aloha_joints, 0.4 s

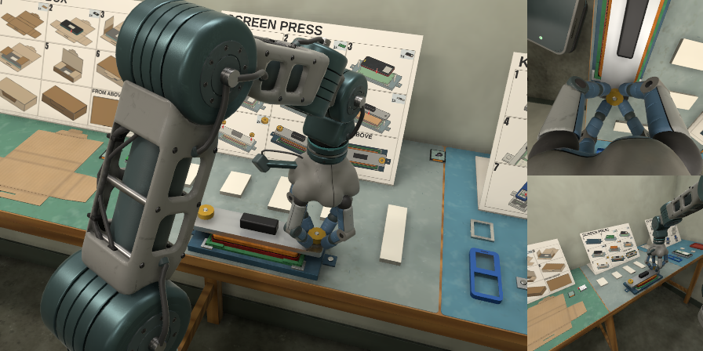R joints -10 17 19 105 0 56 10, 599 -11 59, 0 0 -100, 96 -28 0, 25, tips 0 -23 156, 22 0 156, 0 21 156, -22 0 157. Torso joints 505. Camera 21 -275 647, 67 43 -60, 55 -83 2
[-0.181, 0.291, 0.334, 1.835, -0.005, 0.970, 0.179, 0.16, 0.000, -0.023, 0.156, 0.022, 0.000, 0.156, 0.000, 0.021, 0.156, -0.022, 0.000, 0.157, 0.505]

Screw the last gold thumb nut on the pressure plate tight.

[-0.287, 0.442, 0.346, 1.810, -0.009, 0.985, 1.003, 0.07, 0.000, -0.019, 0.154, 0.013, 0.001, 0.152, -0.002, 0.011, 0.151, -0.011, 0.001, 0.152, 0.505]
